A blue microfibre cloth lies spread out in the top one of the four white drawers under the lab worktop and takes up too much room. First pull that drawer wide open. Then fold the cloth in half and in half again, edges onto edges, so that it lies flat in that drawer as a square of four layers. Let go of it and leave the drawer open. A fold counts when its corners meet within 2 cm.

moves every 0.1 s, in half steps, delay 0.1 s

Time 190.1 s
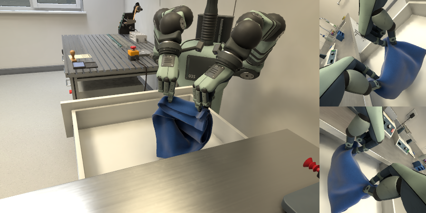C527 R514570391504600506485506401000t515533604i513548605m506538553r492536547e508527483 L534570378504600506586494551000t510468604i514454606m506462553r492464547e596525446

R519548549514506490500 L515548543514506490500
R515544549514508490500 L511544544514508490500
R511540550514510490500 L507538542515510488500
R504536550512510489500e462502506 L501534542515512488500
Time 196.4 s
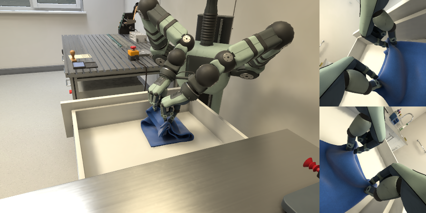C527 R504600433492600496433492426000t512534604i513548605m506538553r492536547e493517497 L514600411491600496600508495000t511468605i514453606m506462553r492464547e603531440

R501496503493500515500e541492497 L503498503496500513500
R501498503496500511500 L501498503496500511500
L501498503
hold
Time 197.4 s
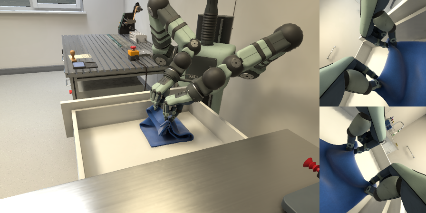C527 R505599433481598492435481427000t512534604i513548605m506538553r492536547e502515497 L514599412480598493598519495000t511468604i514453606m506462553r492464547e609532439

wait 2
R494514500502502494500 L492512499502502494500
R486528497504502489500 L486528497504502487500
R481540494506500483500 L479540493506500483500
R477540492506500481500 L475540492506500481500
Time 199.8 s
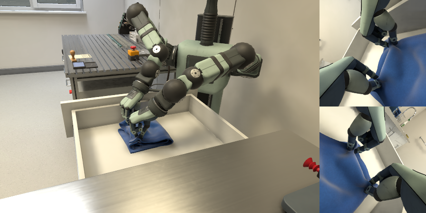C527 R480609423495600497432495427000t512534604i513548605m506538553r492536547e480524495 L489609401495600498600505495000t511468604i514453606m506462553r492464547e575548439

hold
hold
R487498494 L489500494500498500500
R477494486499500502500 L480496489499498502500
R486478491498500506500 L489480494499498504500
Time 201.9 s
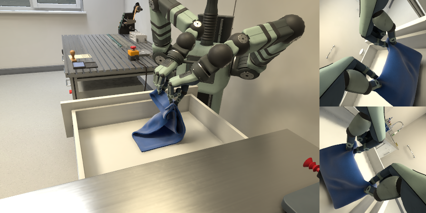C527 R507582433484599494434485427000t512534604i513548605m506538553r492536547e502510505 L517582411484599493599515495000t511468604i514453606m506462553r492464547e611526444

hold
hold
L499496504
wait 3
R482498509 L481498506501500498500
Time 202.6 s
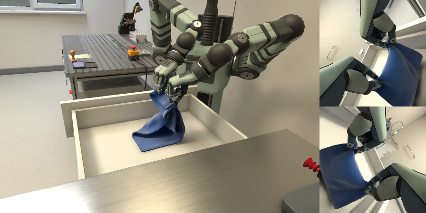C527 R507582433484599494434485427000t512534604i513548605m506538553r492536547e502510505 L517582411484599493599515495000t511468604i514453606m506462553r492464547e611525444

R463498515499500497500 L462498513
R446500518499500496500 L443500519501500496500
R439504518501500496500 L439504518501500496500
R446514511501500496500 L444516509501500496500
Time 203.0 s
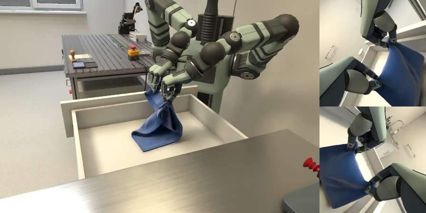C527 R501582434486599494433486427000t512534604i513548605m506538553r492536547e497509508 L511582413486599494599514495000t511468604i514453606m506462553r492464547e605525444

R458526501501500496500 L456526500501500496500
R471536492501500496500 L470536490501500496500
R480540485501500496500e474524470 L482542484501500496500
R490542480 L492542478
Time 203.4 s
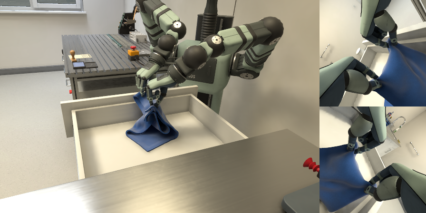C527 R492587435489599495433488427000t512534604i513548605m506538553r492536547e488511509 L501587413489599495599511495000t511468604i514453606m506462553r492464547e594529443

R497540478501500498500 L498540476501500498500
R505538474501500498500 L505538474
R507534473501500498500 L509534473501500498500
R508530475501500498500 L508530475
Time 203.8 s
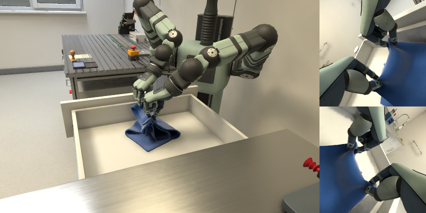C527 R490596430491599496433490427000t512534604i513548605m506538553r492536547e487516501 L500596408491600496600509495000t511468604i514453606m506462553r492464547e590534440

R506524481 L506526481
R505514491 L504514489
R503504499
hold
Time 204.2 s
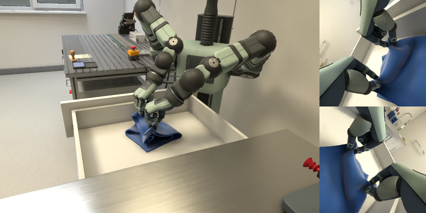C527 R491601425491600496433491427000t512534604i513548605m506538553r492536547e488519496 L501602403492600497600508495000t511468604i514453606m506462553r492464547e589538438

hold
hold
R502514501499500502500 L504512501499500502500
R504530501499500504500 L503528503499500504500
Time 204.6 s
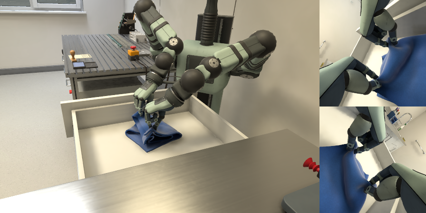C527 R492601425491600496433491427000t512534604i513548605m506538553r492536547e488519496 L501601403492600496600508495000t511468604i514453606m506462553r492464547e589538438

R504540501498500506500 L505540504498500506500
R499540502498500506500 L502538501497498508500
R482526496498500506500 L485524495498500506500
R466510489498500506500 L466510489496500505500
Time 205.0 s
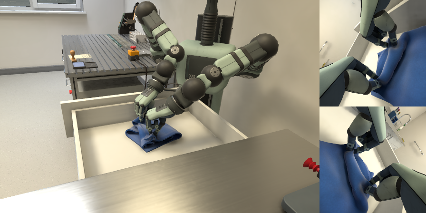C527 R492609425488599495433488427000t512534604i513548605m506538553r492536547e490522492 L501608403488599495599512496000t511468604i514453606m506462553r492464547e591541436

R454502487498502506500 L454504487496500505500
R452502486498500506500 L453504484498500506500
R455500485498500506500 L455502483498500506500
R456500485 L459502484
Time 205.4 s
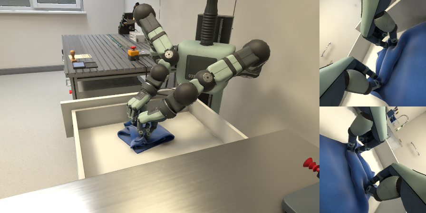C527 R483610422484599494433485427000t512534604i513548605m506538553r492536547e487524491 L493610400484599494599515495000t511468604i514453606m506462553r492464547e584546436

R463500490497500503500 L464502488499500504500
R471500492497500503500 L472502490499500504500
R484500497 L485502495
R494500500
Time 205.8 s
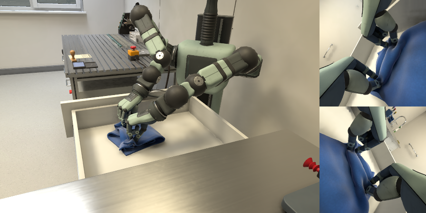C527 R476610419482598492434482427000t512534604i513548605m506538553r492536547e484526491 L485610397481598493598518495000t511468604i514453606m506462553r492464547e576552437

hold
hold
L498500499t506467482i507534479r500500501
L496500499t503488494i502513493m500501504r500501504
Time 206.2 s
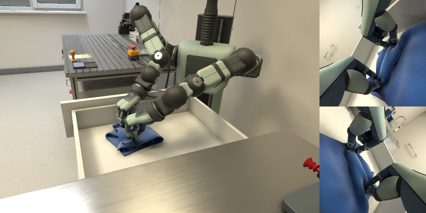C527 R475610419481598492434482427000t512534604i513548605m506538553r492536547e484526491 L484610397481598493598519495000t511468604i514453606m506462553r492464547e576552437

L494500498t501515501i499486500m500503505r500502506
L494498498t501525500i499477499m500501505r500501505
L496498499t502526499i500474499r500501505
L496496501t501522498i500478498m500500502
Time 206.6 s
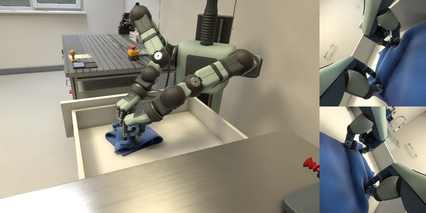C527 R475610419481598492434482427000t512534604i513548605m506538553r492536547e484526491 L483609396481598492598518495019t512483605i513439606m506464558r492465552e574554438

L496496501i500487498m499500504
L494496500i500499500
L494496498t500495501i500510501
L496496499t500480500i501522500m500499499r500500498
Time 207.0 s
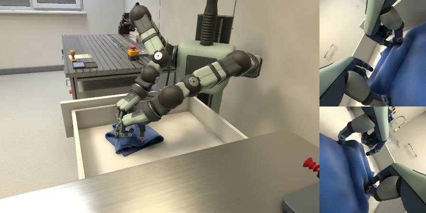C527 R475610419481598492434482427000t512534604i513548605m506538553r492536547e484526491 L481609396481598493598518495042t513499603i513424604m505464562r492466555e572555438

L496496499t501467496i502531495m501500497
L496496501t502467493i503529492r500500498
Lt502481495i502516495m500500497r500500498
Lt500493499i500506499m500500497r500500498
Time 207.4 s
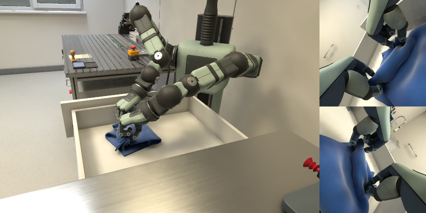C527 R475610419481598492434482427000t512534604i513548605m506538553r492536547e484526491 L480608395481598493598518495004t514473602i514450602m506464559r492466553e570556439

Lt500497500i500502501r500500498
Lt500499501i500501501m500500497r500500498
Lt500499500r500500498
Lt500499500i500501500
Lt500499500m500499500r500499499
L504500501t499500500i499500500m500500501r500499500
Lm500500503r500500502
Lm500500503
